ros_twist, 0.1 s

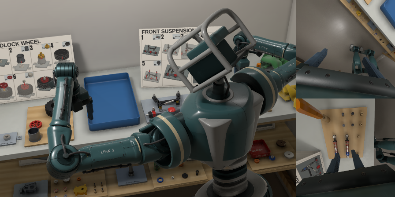R 339 -476 133, 0 -1 -100, -90 43 0, 36. L 339 372 308, 0 0 -100, 0 -100 0, 110. Base. Camera -733 849 1213, 65 -49 -58, -61 -79 -3

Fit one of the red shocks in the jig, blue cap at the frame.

right_twist: {linear: {x: -0.001, y: 0.044, z: -0.189}, angular: {x: -0.03, y: -0.03, z: -0.43}}
right_gripper: {position: 0.036}
left_twist: {linear: {x: 0.000, y: 0.000, z: 0.000}, angular: {x: 0.00, y: 0.00, z: 0.00}}
left_gripper: {position: 0.110}
cmd_vel: {linear: {x: 0.000, y: 0.000}, angular: {z: 0.00}}
